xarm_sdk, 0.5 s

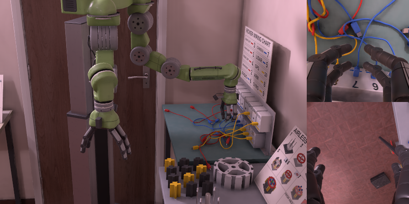R 297 -617 297, 0 0 -100, 100 7 0, 126, tips 18 -74 147, 18 74 147, -18 74 147, -18 -74 147. L 550 270 92, 1 0 -100, -55 84 -1, 20, tips 18 18 147, 18 -18 147, -18 -18 147, -18 18 146. Base. Camera 847 -1629 918, -33 87 -37, 93 36 1
right.set_servo_cartesian([296.7, -617.3, 296.9, -179.9, -0.1, 94.0])
right.set_gripper_position(850)
right.move_thumb(18.4, -73.8, 146.7)
right.move_index(18.4, 73.7, 146.7)
right.move_middle(-18.4, 73.7, 146.7)
right.move_ring(-18.4, -73.7, 146.7)
left.set_servo_cartesian([550.2, 270.4, 92.4, -179.4, 0.4, -146.7])
left.set_gripper_position(133)
left.move_thumb(18.5, 17.8, 146.7)
left.move_index(18.4, -17.9, 146.7)
left.move_middle(-18.4, -18.3, 146.9)
left.move_ring(-18.4, 17.7, 146.5)
base.move(0.0, 0.0, 0.0)

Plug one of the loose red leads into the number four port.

right.set_servo_cartesian([296.9, -617.6, 296.7, -180.0, -0.1, 94.0])
left.set_servo_cartesian([505.0, 226.2, 118.6, -179.8, 0.0, -125.7])
left.set_gripper_position(135)
left.move_thumb(18.4, 17.9, 146.7)
left.move_index(18.4, -18.2, 146.8)
left.move_middle(-18.4, -18.0, 146.8)
left.move_ring(-18.4, 18.4, 146.8)
base.move(-0.1, 0.0, 0.0)
